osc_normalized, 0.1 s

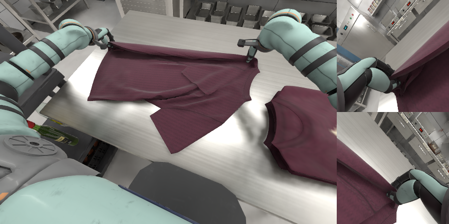R 686 -82 25, -6 0 -100, 100 0 -6, 0, tips 13 37 102, 17 49 105, 5 48 105. L 597 528 35, 26 5 -96, -95 -18 -26, 0, tips 16 -34 103, 19 -47 105, 8 -45 105. Base. Head 22 52. Camera 167 30 455, 39 23 -89, 37 -93 -8

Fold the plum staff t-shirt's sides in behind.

[0.005, 0.000, 0.000, -0.005, 0.008, 0.001, 1.00, 0.000, 0.000, 0.000, 0.000, 0.000, 0.000, 0.000, 0.000, 0.000, -0.004, 0.000, -0.010, -0.003, 0.044, -0.006, 0.99, 0.000, 0.000, 0.000, 0.000, 0.000, 0.000, 0.000, 0.000, 0.000, 0.000, 0.000, 0.000, 0.000, 0.000]
